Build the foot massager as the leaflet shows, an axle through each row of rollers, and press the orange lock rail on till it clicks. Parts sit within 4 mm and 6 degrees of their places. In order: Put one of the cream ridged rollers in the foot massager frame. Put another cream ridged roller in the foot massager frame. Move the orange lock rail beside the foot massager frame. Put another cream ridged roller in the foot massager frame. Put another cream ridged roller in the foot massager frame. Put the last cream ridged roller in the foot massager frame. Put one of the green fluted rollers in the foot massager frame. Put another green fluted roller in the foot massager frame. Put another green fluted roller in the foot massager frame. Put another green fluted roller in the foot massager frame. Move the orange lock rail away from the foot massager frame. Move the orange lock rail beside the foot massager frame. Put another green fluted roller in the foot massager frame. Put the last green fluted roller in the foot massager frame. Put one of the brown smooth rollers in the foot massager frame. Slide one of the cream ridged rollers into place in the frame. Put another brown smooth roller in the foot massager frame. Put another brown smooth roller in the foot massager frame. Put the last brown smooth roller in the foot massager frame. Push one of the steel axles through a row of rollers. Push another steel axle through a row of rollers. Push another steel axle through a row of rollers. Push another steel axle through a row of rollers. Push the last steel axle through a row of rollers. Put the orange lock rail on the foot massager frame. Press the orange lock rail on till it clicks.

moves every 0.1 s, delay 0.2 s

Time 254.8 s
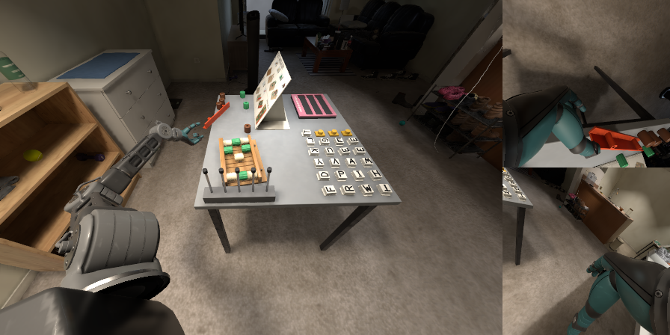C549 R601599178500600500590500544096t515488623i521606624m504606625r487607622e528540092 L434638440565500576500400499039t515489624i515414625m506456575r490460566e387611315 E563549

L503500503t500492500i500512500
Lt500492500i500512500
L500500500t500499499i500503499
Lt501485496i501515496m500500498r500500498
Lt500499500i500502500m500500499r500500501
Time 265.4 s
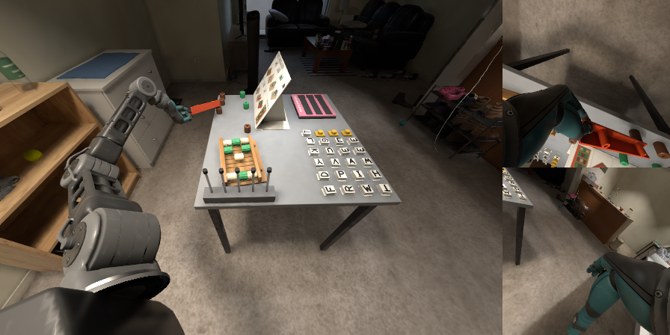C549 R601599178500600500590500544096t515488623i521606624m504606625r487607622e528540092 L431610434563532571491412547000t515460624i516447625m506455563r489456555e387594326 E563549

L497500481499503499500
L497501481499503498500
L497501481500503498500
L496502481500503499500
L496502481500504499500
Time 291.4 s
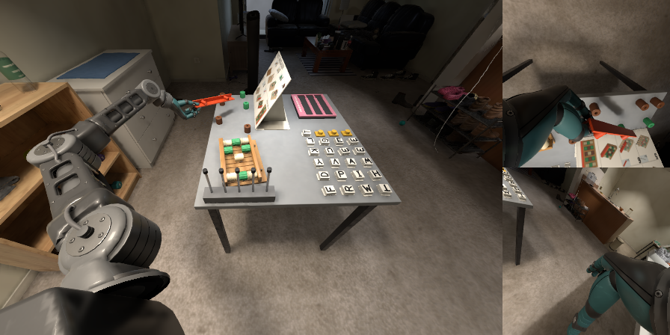C549 R601599178500600500590500544096t515488623i521606624m504606625r487607622e528540092 L437605444577512562507401510000t515462624i524448625m507447624r489457555e384577327 E563549

L501495521499487501500
L500495519499488501500
L499496516499490501500
L499497512499492501500
L500498508499495501500
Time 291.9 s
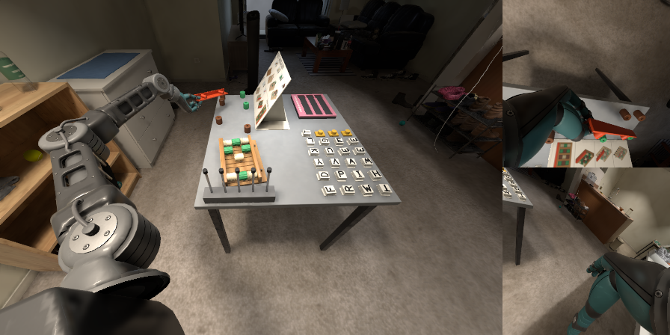C549 R601599178500600500590500544096t515488623i521606624m504606625r487607622e528540092 L437602456560516578506401515000t515462624i524448625m507447624r489457555e391572334 E563549

hold
hold
hold
L500503501500498498500
L502507502498497496500
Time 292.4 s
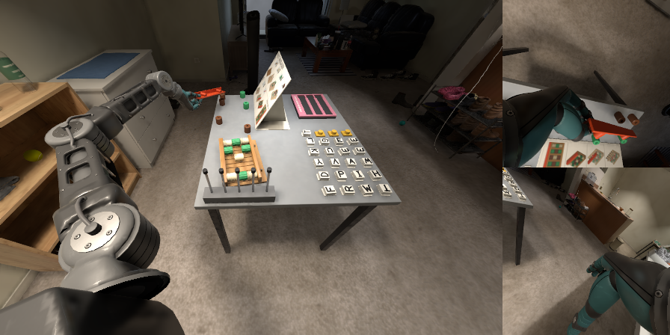C549 R601599178500600500590500544096t515488623i521606624m504606625r487607622e528540092 L437602458557517581506402516000t515462624i524448625m507447624r489457555e393571335 E563549

L503510503497496494500
L504512504496495493500
L503513504497494492500
L503513503497495492500
L500514502499497494500
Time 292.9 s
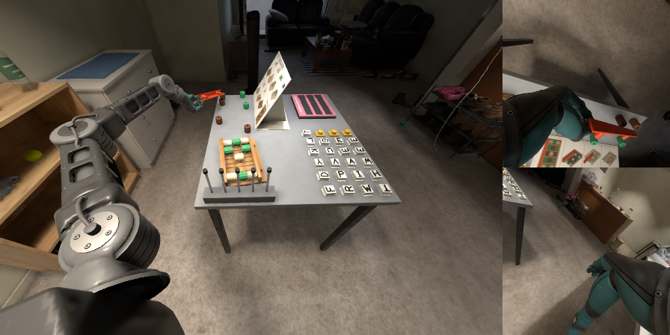C549 R601599178500600500590500544096t515488623i521606624m504606625r487607622e528540092 L438607460552516584495403522000t515462624i524448625m507447624r489457555e394572337 E563549

L499514501500498496500t507463479m498515492
L499509500499499498500
L499503499497500500500
L500499500496501501500
L500499500496501501500
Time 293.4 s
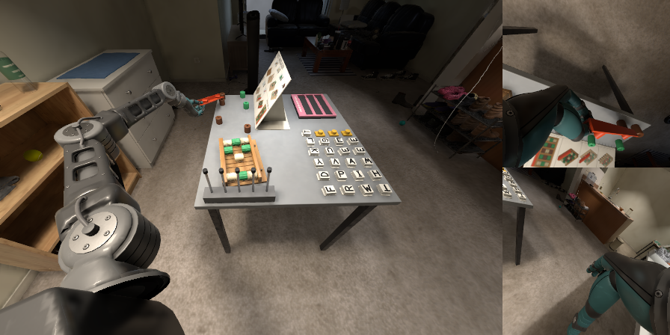C549 R601599178500600500590500544096t515488623i521606624m504606625r487607622e528540092 L438612460550515585488404524000t515462624i524448625m507447624r489457555e395573337 E563549

L500499501496501501500
L500499501495500501500
L501499500495500502500
L500499500496500502500
L500500500496501501500
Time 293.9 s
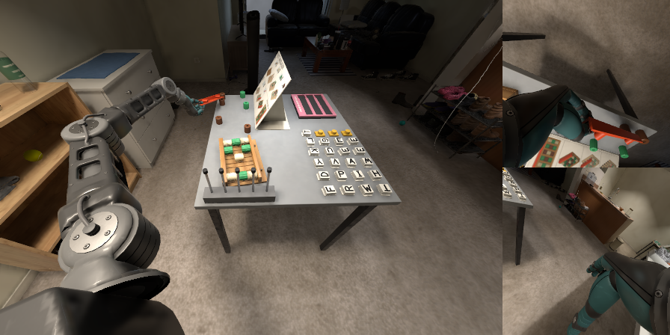C549 R601599178500600500590500544096t515488623i521606624m504606625r487607622e528540092 L438612460550523583490406532000t515462624i524448625m508447625r489457555e398573339 E563549

L500500500495501501500
L500499500495501501500
L500498500496500502500
L500498498496500501500
L499498494496501501500
